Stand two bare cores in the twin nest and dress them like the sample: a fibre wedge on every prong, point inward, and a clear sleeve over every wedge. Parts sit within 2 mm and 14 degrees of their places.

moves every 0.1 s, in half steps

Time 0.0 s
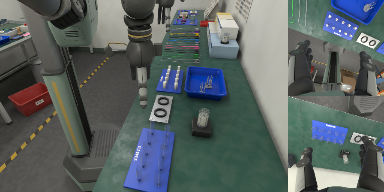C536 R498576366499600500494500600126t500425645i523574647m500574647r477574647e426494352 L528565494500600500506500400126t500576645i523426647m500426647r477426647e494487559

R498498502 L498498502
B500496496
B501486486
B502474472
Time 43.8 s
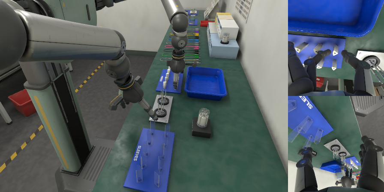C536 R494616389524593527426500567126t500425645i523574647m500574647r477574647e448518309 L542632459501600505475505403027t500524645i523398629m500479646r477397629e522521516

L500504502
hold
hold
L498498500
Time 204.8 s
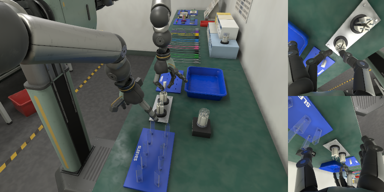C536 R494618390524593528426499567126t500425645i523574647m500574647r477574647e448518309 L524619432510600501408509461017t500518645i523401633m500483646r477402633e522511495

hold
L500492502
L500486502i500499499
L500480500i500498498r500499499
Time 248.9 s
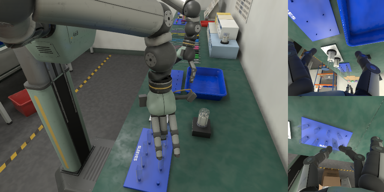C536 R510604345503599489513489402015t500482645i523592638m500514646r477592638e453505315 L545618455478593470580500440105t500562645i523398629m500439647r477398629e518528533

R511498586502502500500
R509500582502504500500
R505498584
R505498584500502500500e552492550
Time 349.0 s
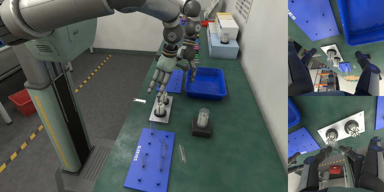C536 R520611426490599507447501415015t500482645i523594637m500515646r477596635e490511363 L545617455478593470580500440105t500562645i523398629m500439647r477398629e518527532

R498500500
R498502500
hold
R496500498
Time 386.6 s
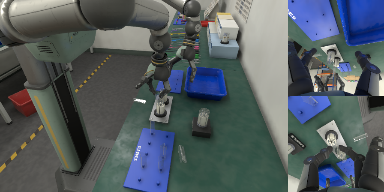C536 R513613411497600508421492561015t500482645i523595635m500515646r477595635e483515343 L545617455478593470580500440105t500562645i523398629m500439647r477398629e518528533

R502500500498500508500
R502502498498500506500
R500504498498500504500
R498504498498500504500
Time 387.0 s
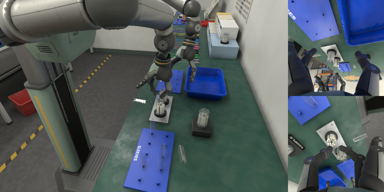C536 R514614411492599507421489561015t500482645i523595635m500515646r477595635e485516346 L545617455478593470580500440105t500562645i523398629m500439647r477398629e518528533

hold
hold
hold
hold
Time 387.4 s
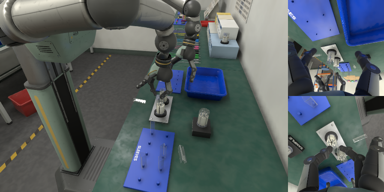C536 R514614411491599506422489561015t500482645i523595635m500515646r477595635e485516346 L545617455478593470580500440105t500562645i523398629m500439647r477398629e518528533

hold
hold
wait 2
R500504500
R500510500
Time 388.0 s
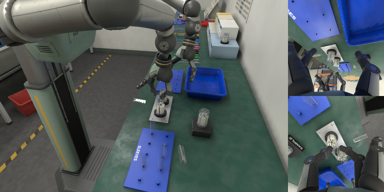C536 R514615411491599506422489561015t500482645i523595635m500515646r477595635e485516347 L545617455478593470580500440105t500562645i523398629m500439647r477398629e518528533

R500510502
R498508502502498500500
hold
R498500500500500500500
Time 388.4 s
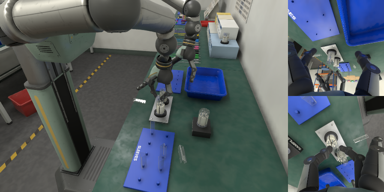C536 R514617412490599507421488560015t500482645i523595635m500515646r477595635e485518347 L545617455478593470580500440105t500562645i523398629m500439647r477398629e518528533

hold
hold
hold
hold
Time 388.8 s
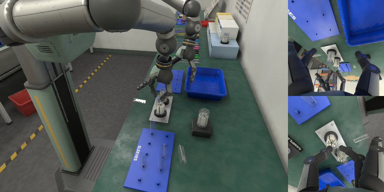C536 R514617412490599507421488561015t500482645i523595635m500515646r477595635e486518347 L545617455478593470580500440105t500562645i523398629m500439647r477398629e518528533

hold
hold
hold
Ri500503498m500498500
Rt500501500i500501499m500499500
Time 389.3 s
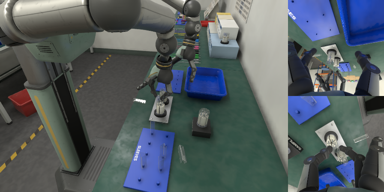C536 R514617412490599507421488561015t500482645i523596635m500515646r477595635e486517347 L545617455478593470580500440105t500562645i523398629m500439647r477398629e518528533

Rt500499500i500501500m500500499
Ri500499501m500501500
Rt500499500
Rt500498500m500501500
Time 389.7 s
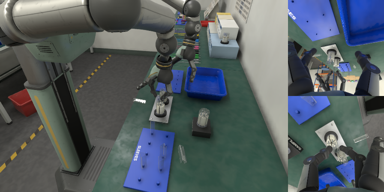C536 R514617412490599507421488561017t500481645i523596635m500517646r477595635e486517347 L545617455478593470580500440105t500562645i523398629m500439647r477398629e518528533

Rt500497500m500503500
Ri500501499r500502499
Ri500504497m500503500r500504497
Ri500505496r500505496
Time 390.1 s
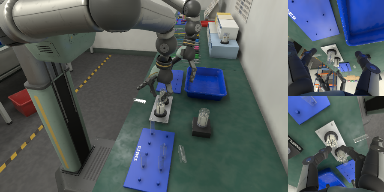C536 R514617412490599507421488561023t500479645i523595635m500519646r477597633e486517347 L545617455478593470580500440105t500562645i523398629m500439647r477398629e518528533

Rt500499500i500506494r500504496
Ri500504496r500504497
Ri500504496
Ri500503498
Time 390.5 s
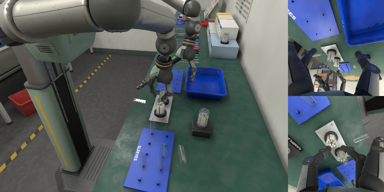C536 R514617412490599507421488561024t500478645i523598633m500520646r477603629e486517347 L545617455478593470580500440105t500562645i523398629m500439647r477398629e518528533

Ri500502498
Ri500504496
R498494498
R496488498
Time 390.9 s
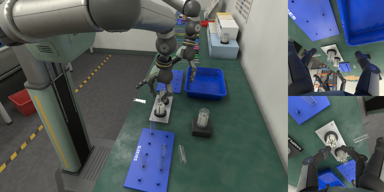C536 R514616412490599507421488561024t500478645i523601630m500520646r477603629e486517347 L545617455478593470580500440105t500562645i523398629m500439647r477398629e518528533

R496484498
R496482500
R496480500
R496480498
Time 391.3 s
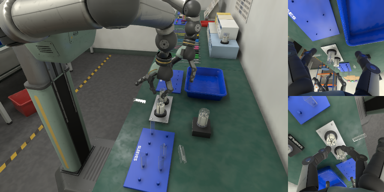C536 R514613412490599507421488561024t500478645i523602629m500520646r477603629e485515347 L545617455478593470580500440105t500562645i523398629m500439647r477398629e518528533

R498486498
hold
hold
hold
hold
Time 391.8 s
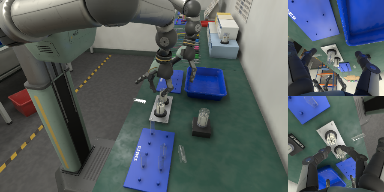C536 R514611411490599507421488561024t500478645i523602629m500520646r477603629e485514346 L545617455478593470580500440105t500562645i523398629m500439647r477398629e518528533

R498500488500494500500t500497500m500503500
R497500474500486500500
R497500464500476500500
R497500460500468500500e490486488
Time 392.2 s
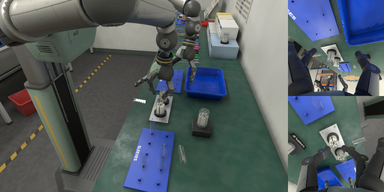C536 R514611408490599506417488555028t500476645i523602629m500522646r477603629e483514344 L545617455478593470580500440105t500562645i523398629m500439647r477398629e518528533

R497502460500466500500
R497502464500466500500
R497502466500464500500
R501500464500464500500
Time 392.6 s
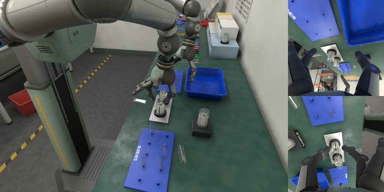C536 R514612399488599503405488528030t500475645i523602629m500523647r477603629e481511341 L545617455478593470580500440105t500562645i523398629m500439647r477398629e518528533

R499500464500466500500
R497500466500464498500
R495502468500464498500
R497502466500466500500
